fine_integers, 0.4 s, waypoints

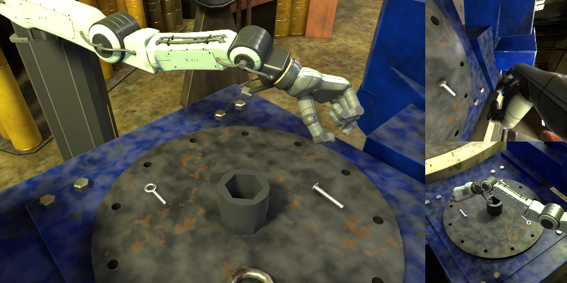R 421 876 181, 60 44 -67, -60 80 0, 14, tips 22 33 129, 23 79 130, 8 52 89, -14 48 80. Camera 1003 677 634, -77 -9 -63, -9 100 -3
42145,87595,18112,-7356,22025,3239,1354,2199,3315,12912,2336,7926,13037,805,5231,8937,-1360,4836,7968

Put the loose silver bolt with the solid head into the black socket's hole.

42175,87629,8471,-7357,22023,3238,1368,2205,3322,12919,2330,7910,13001,851,5233,8938,-1383,4836,8018
